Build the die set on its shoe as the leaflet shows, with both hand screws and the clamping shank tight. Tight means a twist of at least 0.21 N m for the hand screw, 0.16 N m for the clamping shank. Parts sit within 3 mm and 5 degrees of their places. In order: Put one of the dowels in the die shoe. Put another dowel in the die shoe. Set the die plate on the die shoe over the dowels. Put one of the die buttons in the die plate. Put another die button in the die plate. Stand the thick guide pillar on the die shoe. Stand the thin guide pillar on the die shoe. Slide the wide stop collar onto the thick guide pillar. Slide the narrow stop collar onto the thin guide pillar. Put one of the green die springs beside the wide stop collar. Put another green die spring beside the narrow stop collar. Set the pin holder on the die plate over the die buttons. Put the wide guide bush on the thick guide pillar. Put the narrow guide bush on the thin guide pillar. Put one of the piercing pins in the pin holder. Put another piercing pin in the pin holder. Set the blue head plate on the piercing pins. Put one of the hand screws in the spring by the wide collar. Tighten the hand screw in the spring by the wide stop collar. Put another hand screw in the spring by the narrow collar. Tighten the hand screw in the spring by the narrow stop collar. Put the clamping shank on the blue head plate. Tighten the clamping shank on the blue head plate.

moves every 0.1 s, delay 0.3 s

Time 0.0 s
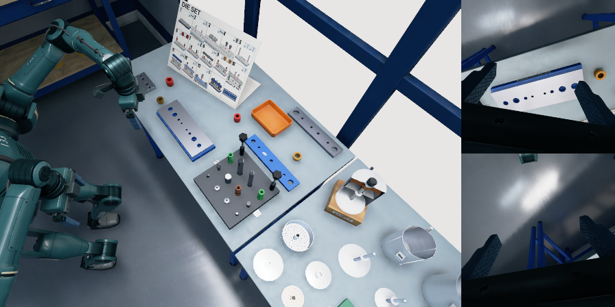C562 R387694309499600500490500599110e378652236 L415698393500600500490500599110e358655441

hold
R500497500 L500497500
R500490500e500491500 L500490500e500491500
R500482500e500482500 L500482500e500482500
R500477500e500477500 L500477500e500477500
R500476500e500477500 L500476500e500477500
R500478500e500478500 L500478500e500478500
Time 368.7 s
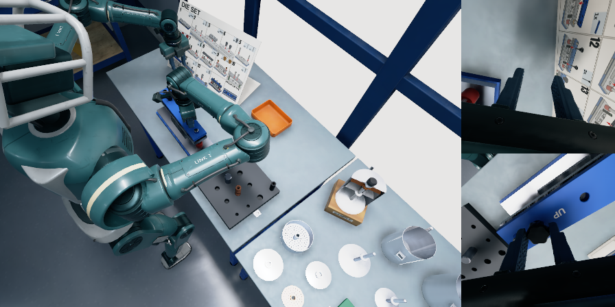C562 R460706390501600501484499599030e509644334 L441716469500600500580500559040e368645460

R501500500502559502500e500496498
R501500500501559502500
R501500500501560502500
R500500500500493500500
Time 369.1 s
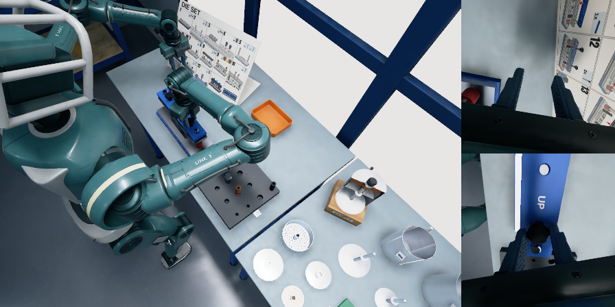C562 R460706390500600502565498576030e510644333 L441716469500600500580500559040e368645460

hold
hold
hold
hold
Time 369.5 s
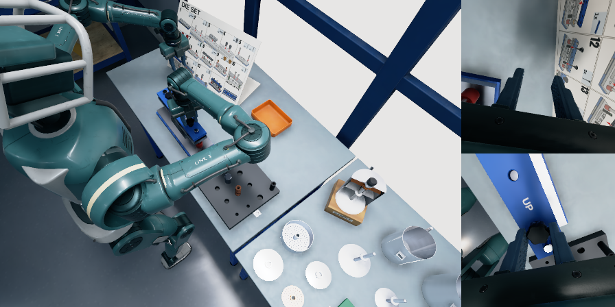C562 R460706390500600503586499551030e510643333 L441716469500600500580500559040e368645460

R500500500500509500500
R500500500500518500500
R500500500500515500500
hold
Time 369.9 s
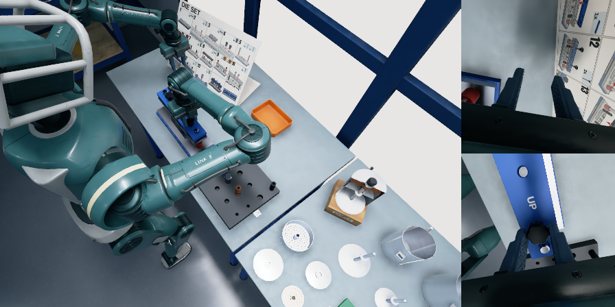C562 R460706390500600503583499556030e510644332 L441716469500600500580500559040e368645460

hold
R500500500500501500515
hold
hold
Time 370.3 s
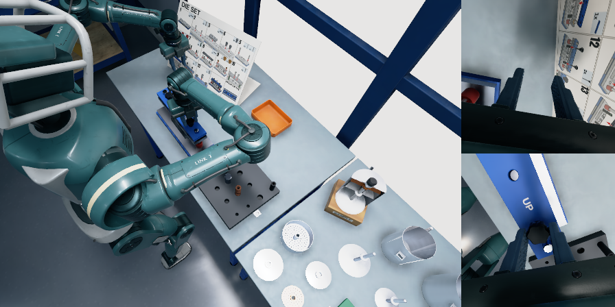C562 R460706390500600503591498542030e510643333 L441716469500600500580500559040e368645460

hold
hold
hold
R500493500
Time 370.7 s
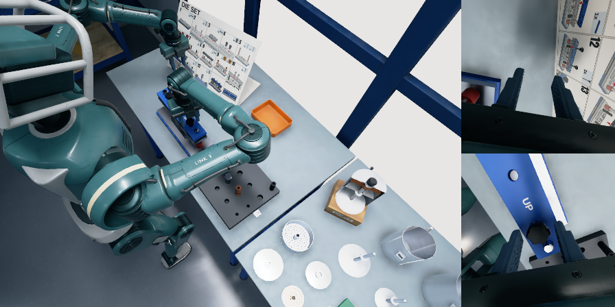C562 R460706390500600503591498542045e510643333 L441716469500600500580500559040e368645460

R500486499
R502482497500498500497
R506483493499493500500
R513491483499484500500
R520502473500475500500e512502467
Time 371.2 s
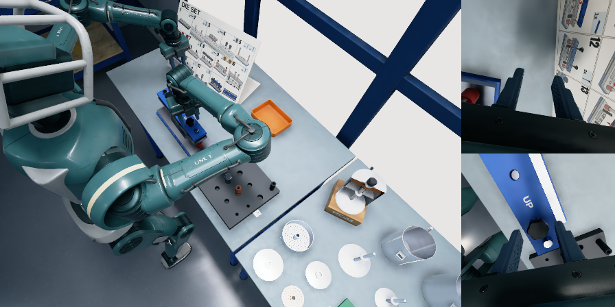C562 R460702390500600503591498542044e510642332 L441716469500600500580500559040e368645460

R526511464500466500500e514507456
R531517458499461500500
R534522454499459499500 L500500500
R535525453499459499500
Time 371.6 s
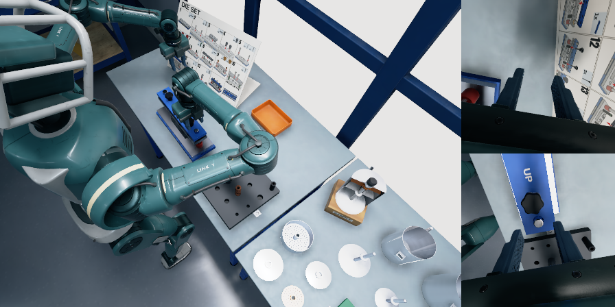C562 R469701379499600503570499571042e515641318 L441716469500600500580500559040e368645460

R533526454499459499500
R531525457499459499500
R527522464499462498500e492506454
R523519471499466498500
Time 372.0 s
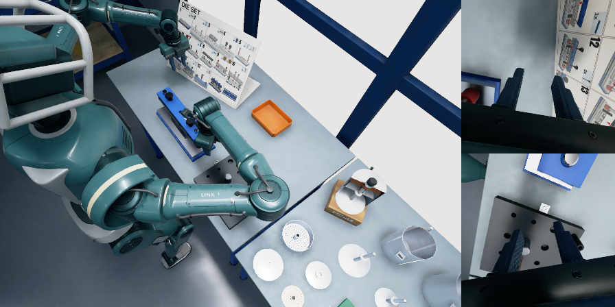C562 R483711359499600501518499598042e517649292 L441716469500600500580500559040e368645460

R516513480499476499500
R510509487500485500500
R505505493500493500500
hold
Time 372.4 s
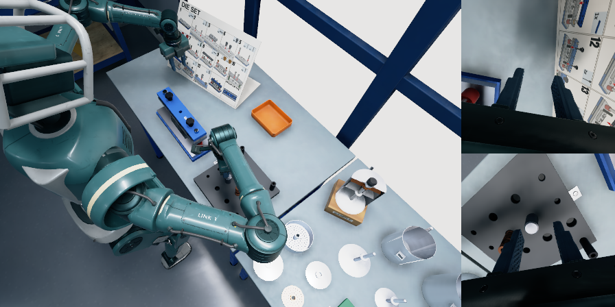C562 R492719347500600500473500596042e515651278 L441716469500600500580500559040e368645460

hold
hold
hold
hold
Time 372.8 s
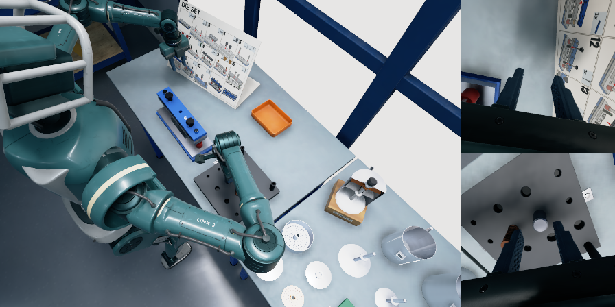C562 R494721344499600500464500593042e513652273 L441716469500600500580500559040e368645460

R500499501
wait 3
R500506501
R501514502
R502521501
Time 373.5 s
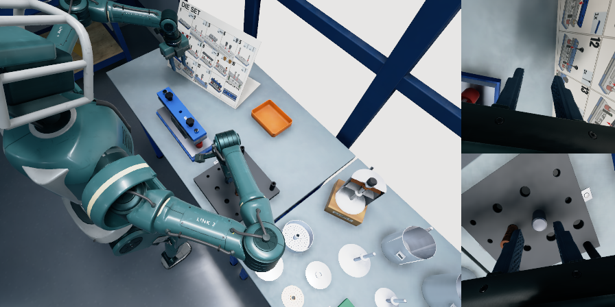C562 R494720345499600500464500593042e513652274 L441716469500600500580500559040e368645460

R502525501
R501521500
R500514500
R500509500
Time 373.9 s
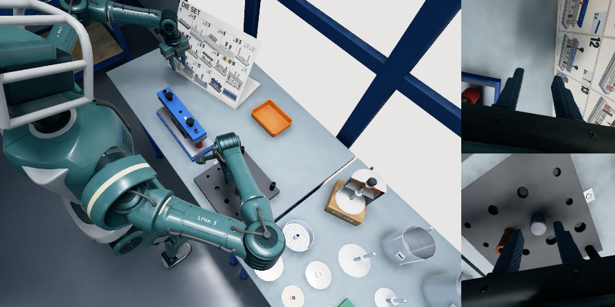C562 R494725345499600500464500593042e514654275 L441716469500600500580500559040e368645460

R500505500
R500503500
hold
R500500500
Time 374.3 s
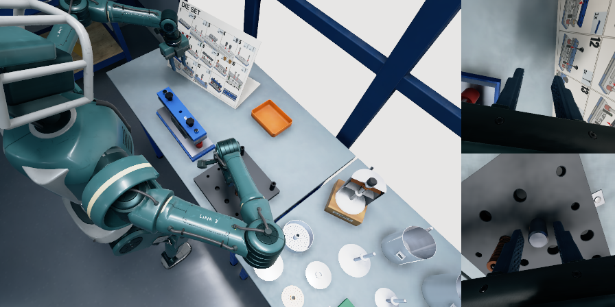C562 R495732345500600500464500593042e514656276 L441716469500600500580500559040e368645460

R500499500500500500460
R500499500500500500460
R500500500500500500460
hold
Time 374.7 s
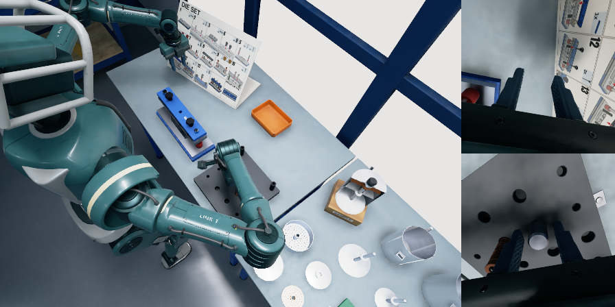C562 R495733345500600500464500593042e514657276 L441716469500600500580500559040e368645460

hold
hold
hold
hold
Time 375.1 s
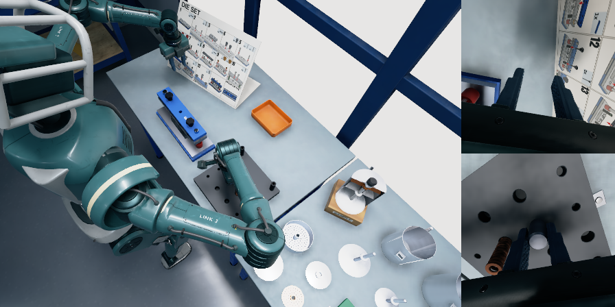C562 R495733345500600500464500593024e514657276 L441716469500600500580500559040e368645460

hold
hold
R500501500
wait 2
R500493500
R500484500500499500500
R497470503500496499500
R494459508500492499500e503483506
R486451519500482500500e506479520 Le500500500
R479449529500473500500e508477535
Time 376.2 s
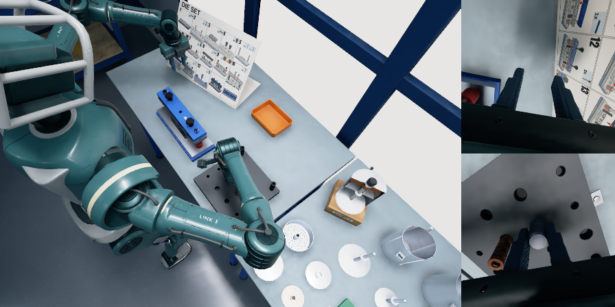C562 R495730345499600500464500593024e514656276 L441716469500600500580500559040e368645460

R473452536499468500500
R470456540499466500500
R467463544500466500500
R464468547501466500500
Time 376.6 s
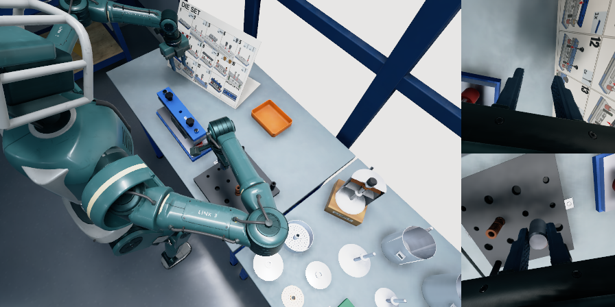C562 R489711353500600500442500581024e516647283 L441716469500600500580500559040e368645460

R462476550500466501500e489484565
R462482551500465500500e483488565
R461491553501464500500e478495563
R461501552501463501500e474501559
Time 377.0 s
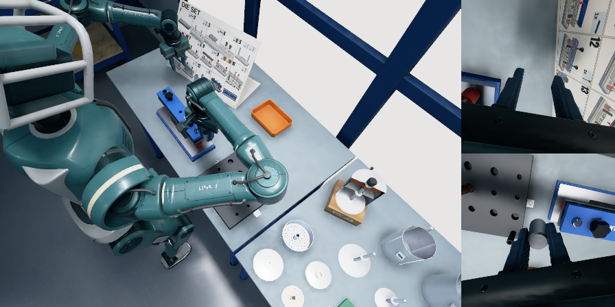C562 R475694371500600499410501543024e516639309 L441716469500600500580500559040e368645460

R465513548501467501500
R471521539501474500500
R482522525501483500500
R493518512501493500500
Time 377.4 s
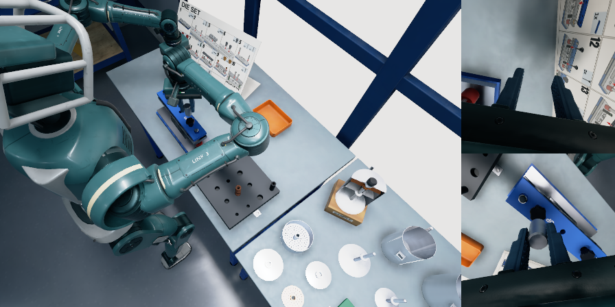C562 R457690396500600499401499484024e504637342 L441716469500600500580500559040e368645460

R499511503501498500500
hold
hold
R501500500
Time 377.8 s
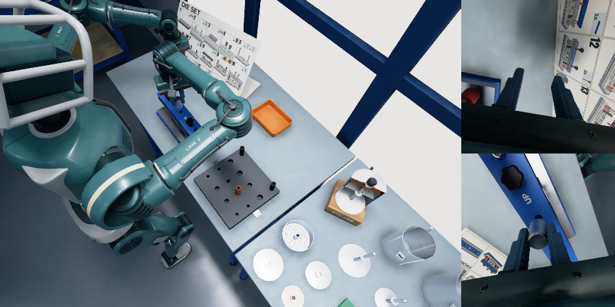C562 R450698405500600499407499464024e499641349 L441716469500600500580500559040e368645460

hold
R500502500
R500504499
R500505499
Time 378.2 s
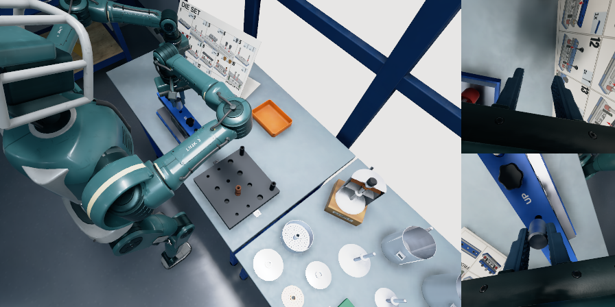C562 R450699405500600500407500464024e499642349 L441716469500600500580500559040e368645460

R500505499
R499504500
R500504500
R500504500
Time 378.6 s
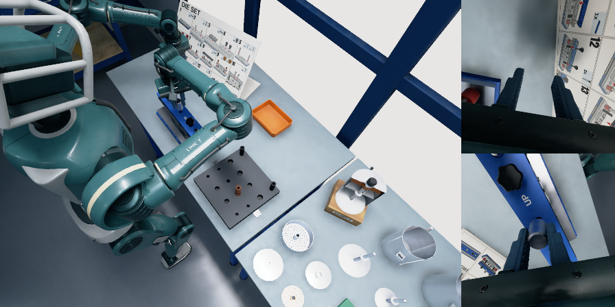C562 R450701405500600500407500464024e499642349 L441716469500600500580500559040e368645460

R500504500
R500504500
R500504500
R500504499
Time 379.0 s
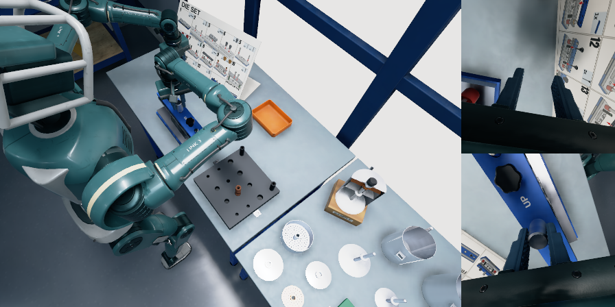C562 R450703405500600500407500464024e499644349 L441716469500600500580500559040e368645460

R500505499
R501505499
R501503499
R501502498
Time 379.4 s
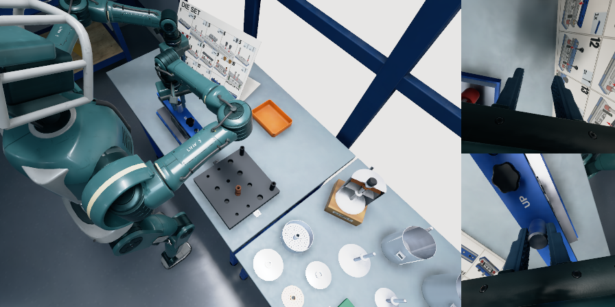C562 R449704405500600501407500464024e499644349 L441716469500600500580500559040e368645460

hold
hold
R501502498499518500500
R501502498499536500500
R501502498499548500500
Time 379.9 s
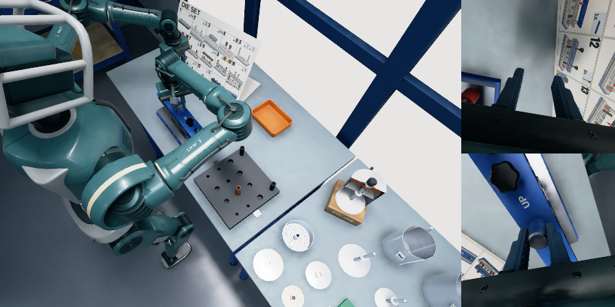C562 R449705405500600500407500464024e499645349 L441716469500600500580500559040e368645460

R501502498499553500500
R501502498499556501500
R501502498499557501500
R501502498499557501500e500494499
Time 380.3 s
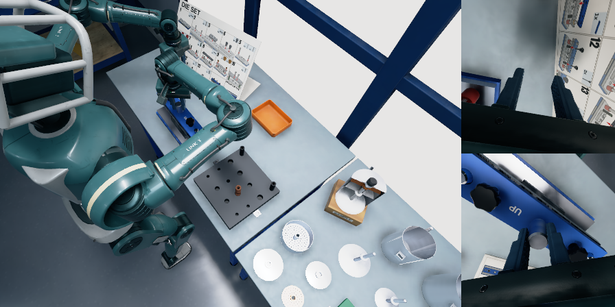C562 R449705405500600500401500517024e499644349 L441716469500600500580500559040e368645460

R501502498499557501500
R501502498499557501500
R501502498500557502500
R501502498500558502500
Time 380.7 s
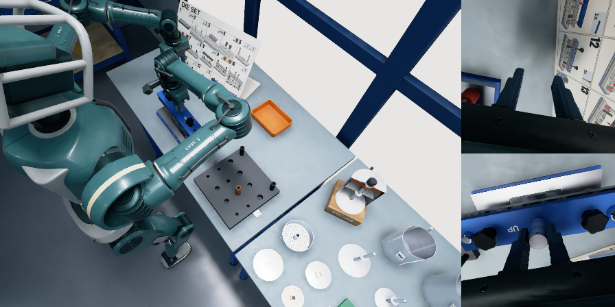C562 R449705405501600500445500584024e499643349 L441716469500600500580500559040e368645460

R501502498500557501500
R501502498500557501500
R501502498500557501500
R501502498500557501500
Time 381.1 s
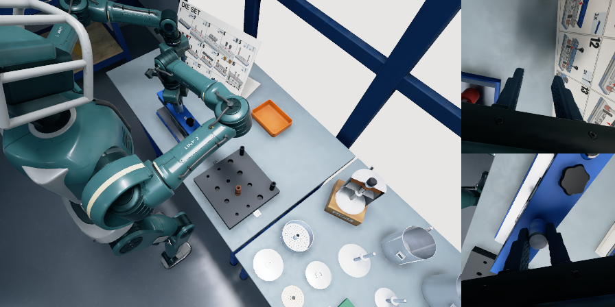C562 R449705405500600500525500597024e498641349 L441716469500600500580500559040e368645460

R501502498500557501500e499492499
R501502498500557501500
R501502498500557501500
R501502498500557501500
